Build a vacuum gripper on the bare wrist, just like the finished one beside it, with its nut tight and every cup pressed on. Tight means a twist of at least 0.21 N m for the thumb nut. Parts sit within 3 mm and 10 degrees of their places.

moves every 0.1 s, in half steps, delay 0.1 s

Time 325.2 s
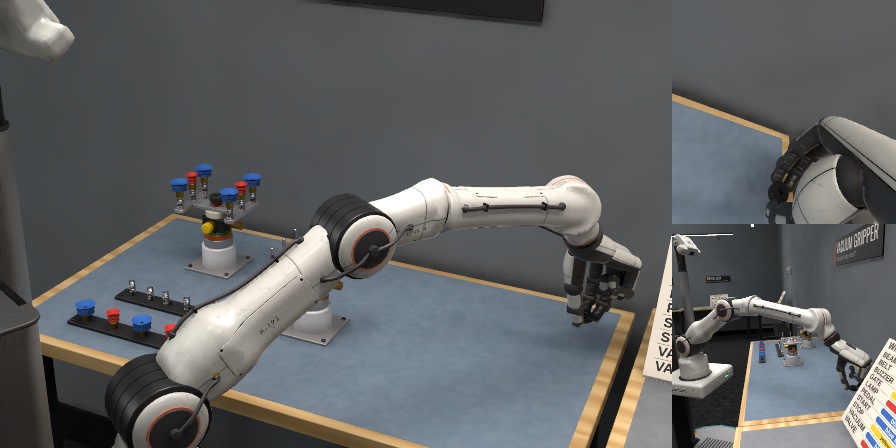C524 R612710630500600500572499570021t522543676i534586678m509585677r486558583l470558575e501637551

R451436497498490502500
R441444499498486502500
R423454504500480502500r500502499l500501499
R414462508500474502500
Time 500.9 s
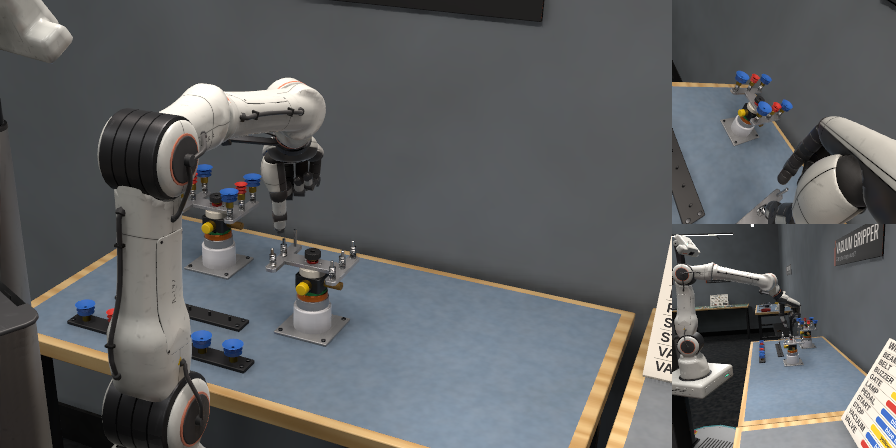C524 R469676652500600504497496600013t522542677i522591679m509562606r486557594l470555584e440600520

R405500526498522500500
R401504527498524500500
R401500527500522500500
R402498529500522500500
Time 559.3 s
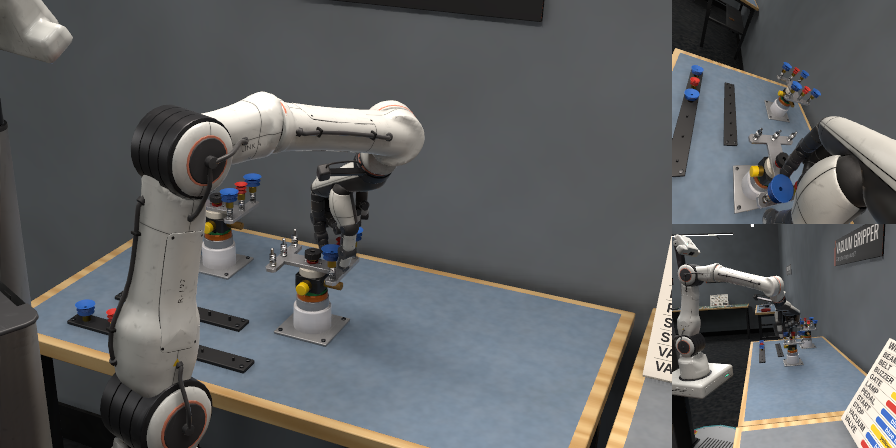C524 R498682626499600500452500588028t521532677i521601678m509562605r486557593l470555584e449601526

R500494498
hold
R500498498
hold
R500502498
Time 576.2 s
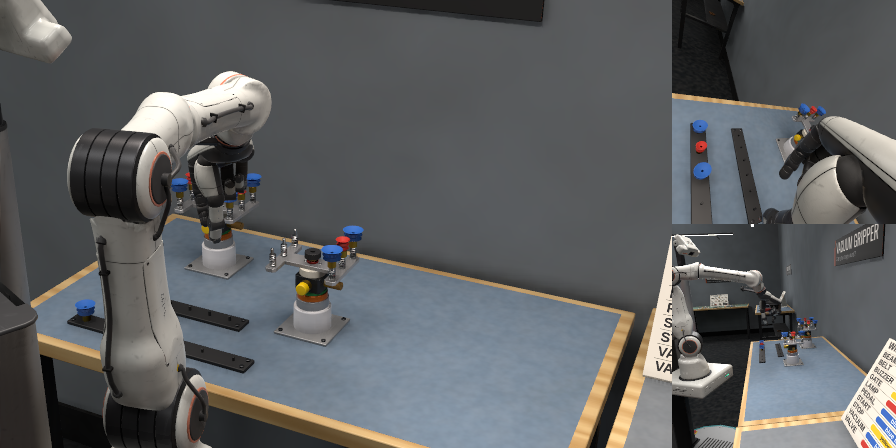C524 R440673633500600499466501594027t521532677i522600678m509562604r486557593l470556584e436601503

R400512509502508502500m500500501r500500501l500500501
R404524508502506502500t500502500i500499500l500500499
R414544506502504502500i500498500m500500499r500500499
R425564504i500499500m500500501r500500501l500500501
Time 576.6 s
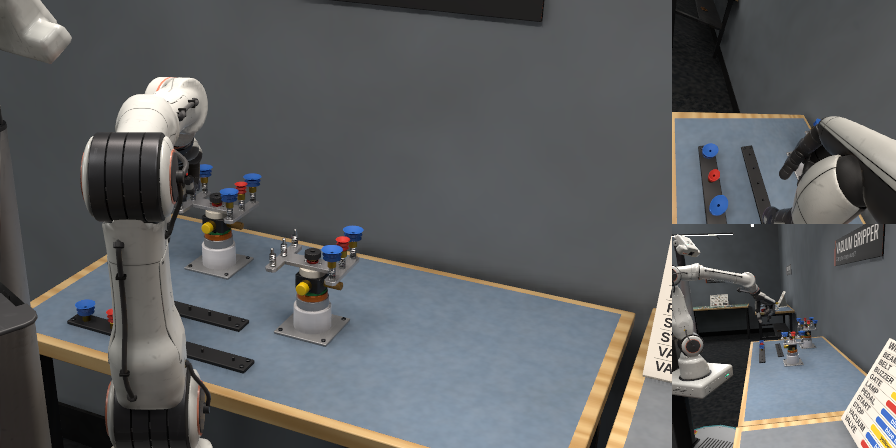C524 R416677635501600499472501596024t522535677i522599678m509562605r486557593l470556584e440600504

R433576502t499500500i499499500r500500501l500500501
R439580501
R443584502
R450582503
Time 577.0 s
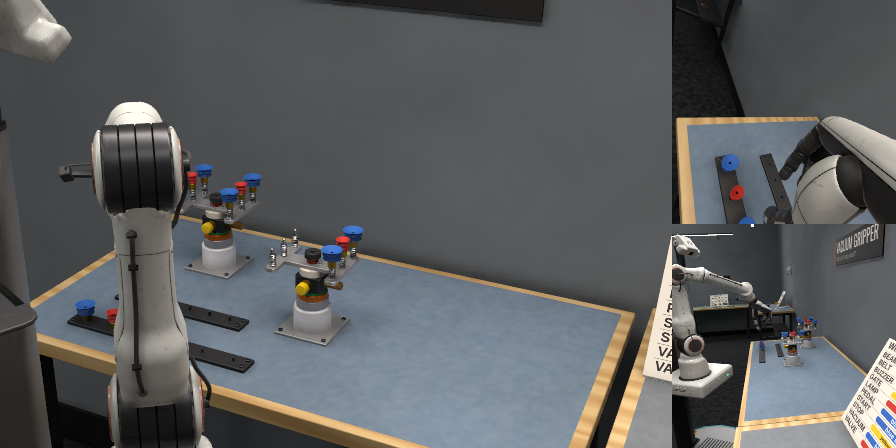C524 R401693637501600499472501596024t521535677i521599678m509561606r486557594l470556584e439600511

R468572504
R489558504
R498550500
R502548500
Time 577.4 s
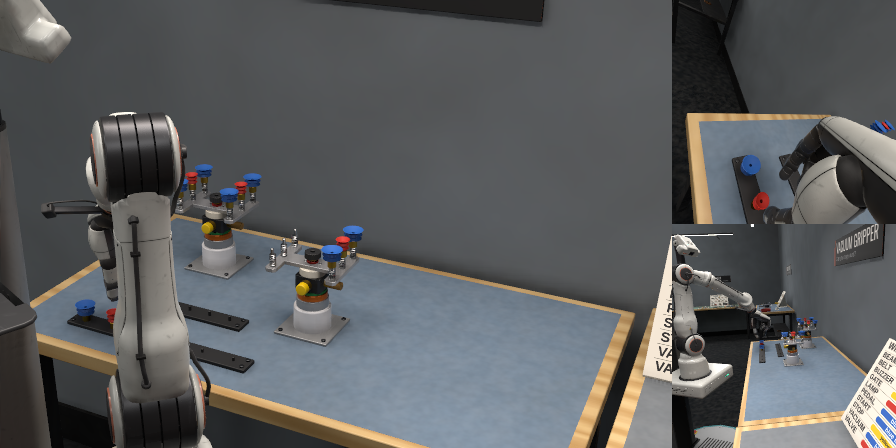C524 R395708638500600500472500596024t521535677i521599678m509561606r486557594l470556585e437600519

R504540499
R504526499
R504512497
hold
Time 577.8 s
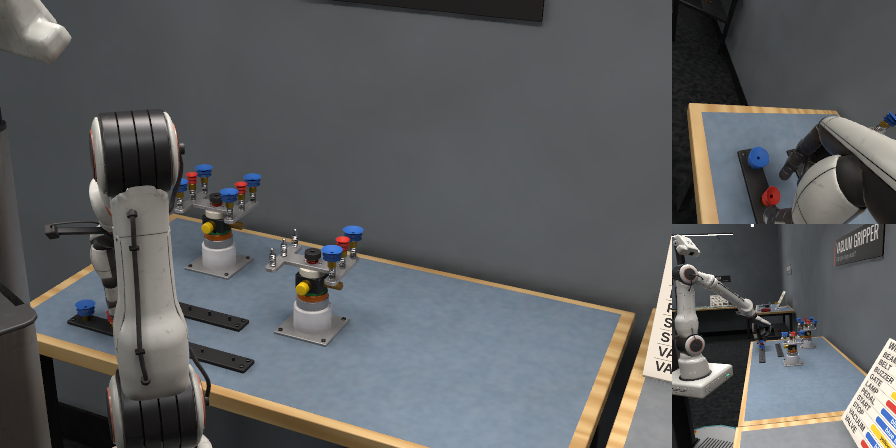C524 R395716638500600500472500596024t521535677i521599678m509561606r486557594l470556585e436600522

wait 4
R502498500
hold
R502500500
hold
hold
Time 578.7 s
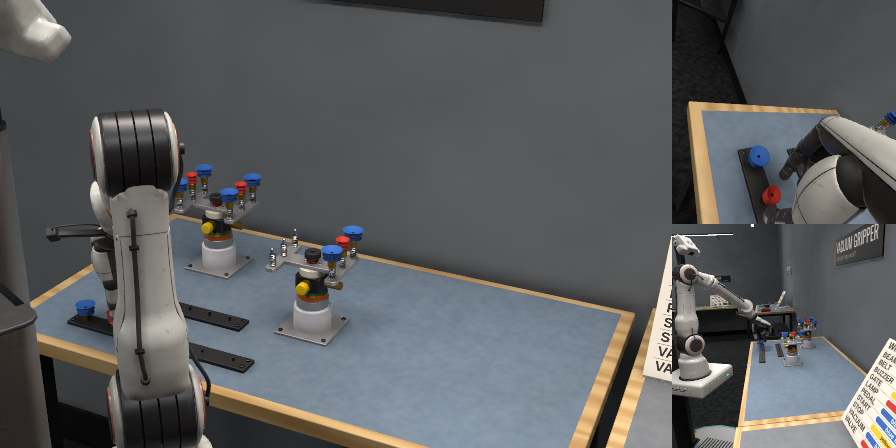C524 R396716638500600500472500596024t521535677i521599678m509561606r486557594l470556585e436600522

hold
R502508498
R501518496
R501524496
R501524496
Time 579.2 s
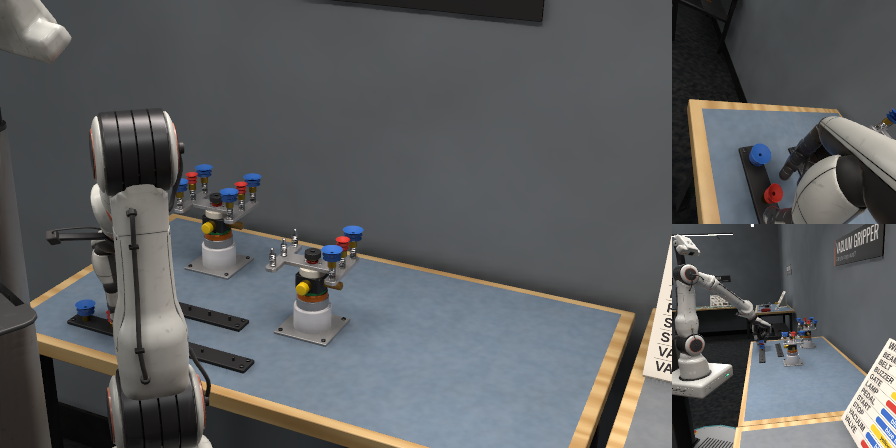C524 R396718638500600500472500596024t521535677i521599678m509561606r486557594l470556585e436600523

R501516496
hold
hold
Rt500503500i500497500
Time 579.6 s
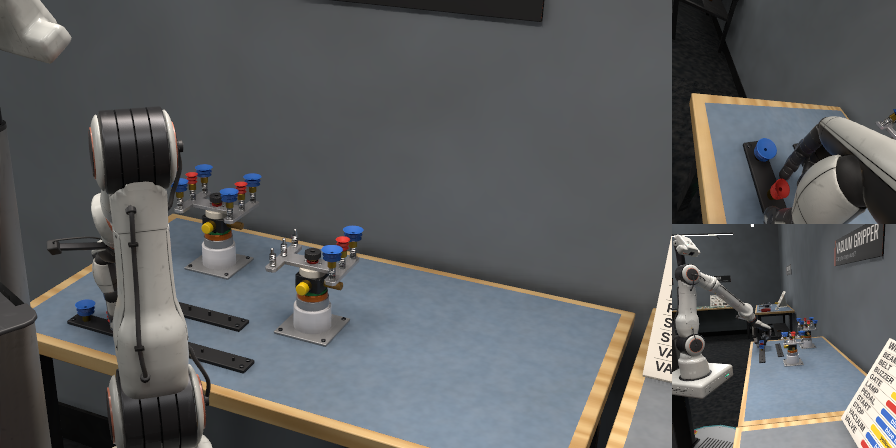C524 R396721637500600500472500596024t521535677i521599678m509561606r486557594l470556585e435600524

Rt500508500i500492500
Rt500512500i500488500
Rt500511500i501488500
Rt501503499i501496499m500500499r500500499
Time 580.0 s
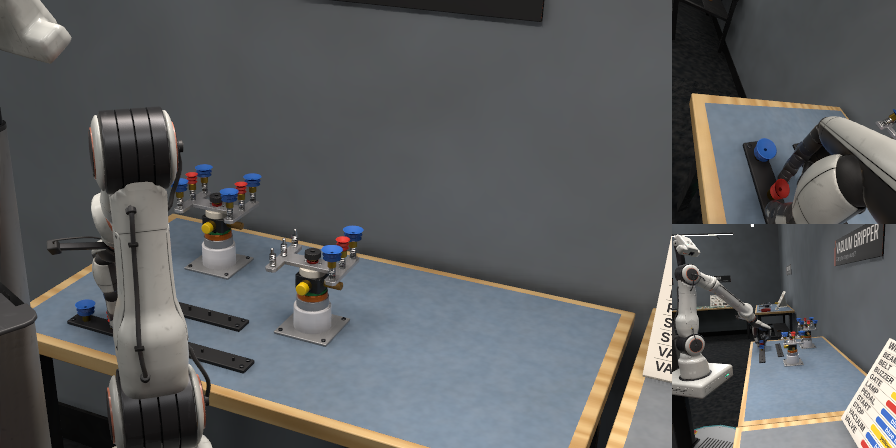C524 R396721637500600500472500596008t521546677i522588679m509562606r486557594l470556585e435600524

Rt501507497i501492497m500500496r500500496l500500497
Rt502512496i502488496m500499495l501500496
Rt501513497m500500495r500500496l501501496
Rm500500495r500500496l501501496
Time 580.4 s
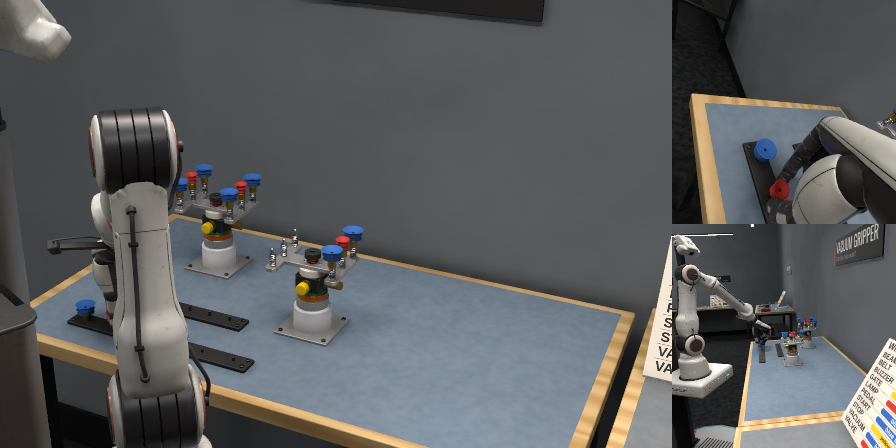C524 R396721637500600500472500596005t522547676i522586678m509561601r486557590l470556581e435600524

Rm500500495r500500496
Rt501511497i501488496m500500496r500501496l500501497
Rm500500496r500501496l500501497
Rm500500496r500501496l500501497
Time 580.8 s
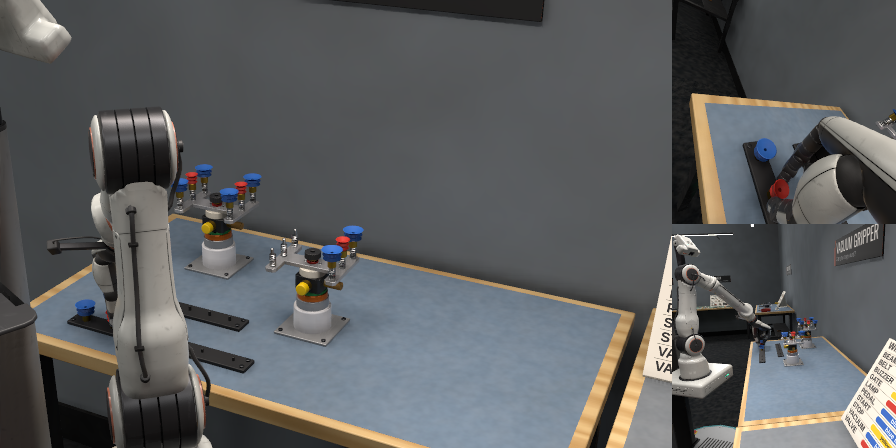C524 R396721637500600500472500596005t522547676i522587678m510562595r486558585l470557576e435600524

Rm500500496r500501496l500501497
Rm500501496l500501497
Rr499502498
Rm500502498r499502498l500501499
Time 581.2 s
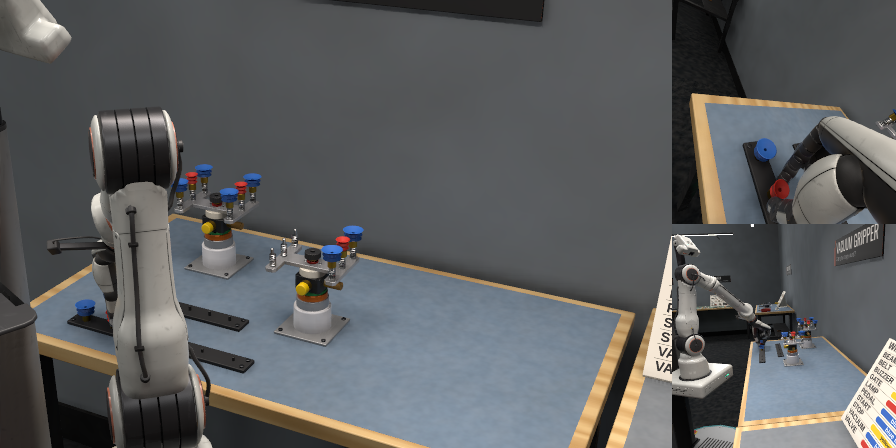C524 R396721637500600500472500596006t522547676i522587678m510563590r486560580l470559573e435600524

hold
R502494500
R502488500
R500480498
R500476498
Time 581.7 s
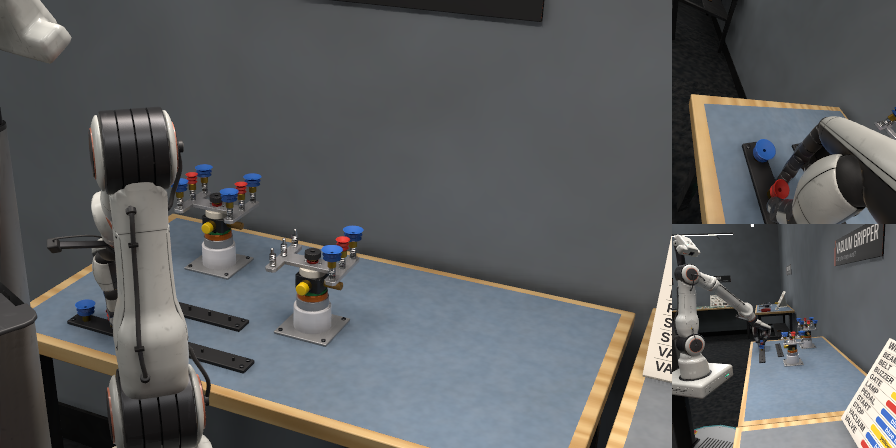C524 R396720637500600500472500596007t522547676i522587678m510564589r485560580l469560572e436600523

R502474498
R506468497
R516446499
R527424501
